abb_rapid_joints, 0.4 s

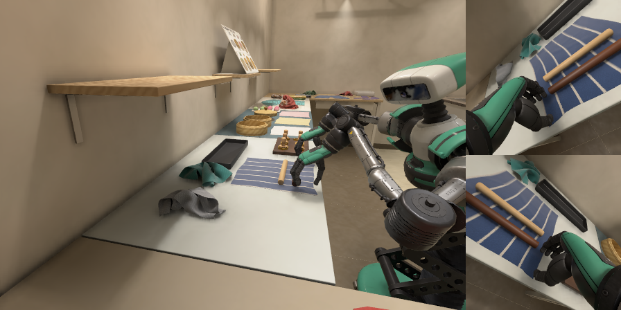R joints 108 57 -74 132 62 -90 71, 511 -130 37, 0 0 -100, 100 1 0, 41, tips 15 19 125, 21 75 125, 4 74 126, -12 75 121, -28 76 109. L joints 92 51 -57 131 56 -98 67, 513 125 38, 0 -1 -100, -100 0 0, 41, tips 15 -19 124, 21 -75 125, 4 -74 125, -13 -75 122, -27 -77 109. Torso joints 80. Base. Camera 552 956 406, 24 -91 -33, -97 -26 0
T_ROB_R: MoveAbsJ [107.9,56.9,-73.8,132.0,61.9,-89.9,71.4], vmax, fine, tool0;
T_ROB_R: g_MoveTo 40.7;
T_ROB_R: Set_thumb [14.5,18.8,124.5];
T_ROB_R: Set_index [20.6,74.9,125.3];
T_ROB_R: Set_middle [4.1,74.3,125.6];
T_ROB_R: Set_ring [-12.4,74.8,121.4];
T_ROB_R: Set_little [-27.8,76.5,109.3];
T_ROB_L: MoveAbsJ [92.0,51.3,-57.4,131.3,55.7,-98.4,67.2], vmax, fine, tool0;
T_ROB_L: g_MoveTo 40.5;
T_ROB_L: Set_thumb [15.0,-19.1,124.2];
T_ROB_L: Set_index [21.4,-74.9,125.4];
T_ROB_L: Set_middle [4.2,-74.5,125.1];
T_ROB_L: Set_ring [-12.6,-75.2,121.5];
T_ROB_L: Set_little [-27.3,-77.2,109.0];
Set_torso [79.8];
Set_base [0.0,0.0,0.0];

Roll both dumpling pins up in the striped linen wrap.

T_ROB_R: MoveAbsJ [107.7,57.0,-73.9,131.8,61.6,-90.0,71.7], vmax, fine, tool0;
T_ROB_R: g_MoveTo 40.5;
T_ROB_R: Set_index [20.6,75.0,125.3];
T_ROB_R: Set_middle [4.2,74.5,125.6];
T_ROB_R: Set_ring [-12.3,75.0,121.4];
T_ROB_R: Set_little [-27.8,76.7,109.3];
T_ROB_L: MoveAbsJ [91.9,51.4,-57.7,131.4,55.4,-98.7,67.3], vmax, fine, tool0;
T_ROB_L: g_MoveTo 40.3;
T_ROB_L: Set_thumb [14.6,-19.5,124.5];
T_ROB_L: Set_middle [4.3,-75.2,125.6];
T_ROB_L: Set_ring [-12.7,-75.3,121.5];
T_ROB_L: Set_little [-27.3,-77.5,109.0];
